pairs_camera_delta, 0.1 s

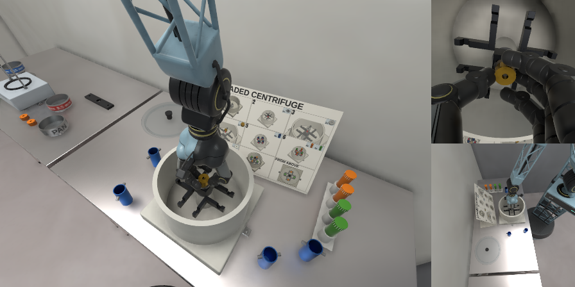R -28 92 543, -1 68 74, -89 -35 30, 22, tips 0 -21 174, 30 7 173, 0 24 178, -30 7 173. Camera 640, 1 -68 -74

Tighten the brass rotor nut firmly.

position x=-2 y=+1 z=-2 rotation rx=-0.6 ry=+19.2 rz=+20.4 grip=-15 thumb thumb_x=+0 thumb_y=+25 thumb_z=-12 index index_x=+0 index_y=+0 index_z=+0 middle middle_x=+0 middle_y=-21 middle_z=-7 ring ring_x=+0 ring_y=+0 ring_z=+0
